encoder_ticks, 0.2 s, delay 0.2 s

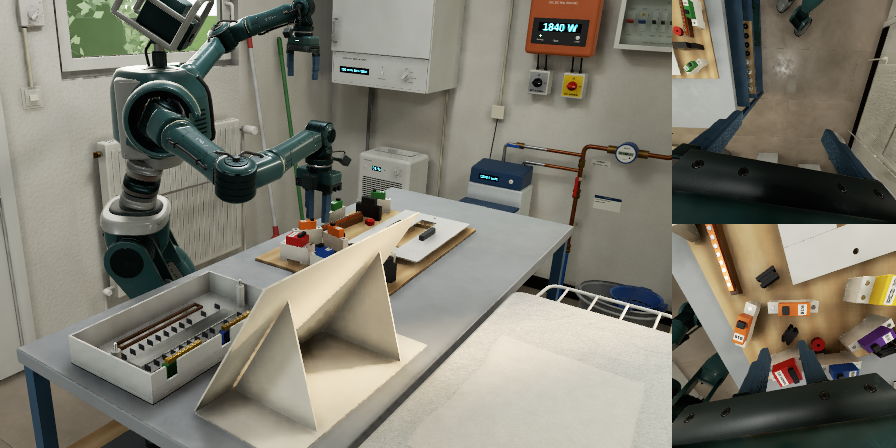R joints 64 57 -62 112 -101 101 7, 421 -266 111, 0 0 -100, 69 -72 0, 38. L joints 139 52 -114 82 -63 109 -116, 446 343 392, 0 0 -100, -57 82 0, 110. Torso joints 426. Base. Camera 210 -1740 624, 16 93 -34, 99 -16 4
2774,2699,1344,3322,900,3193,2123,38,3628,2636,749,2980,1330,3293,723,110,426,0,0,2048

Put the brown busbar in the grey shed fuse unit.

2825,2489,1308,3186,854,3223,2196,38,3628,2636,749,2979,1330,3293,723,110,426,0,0,2048
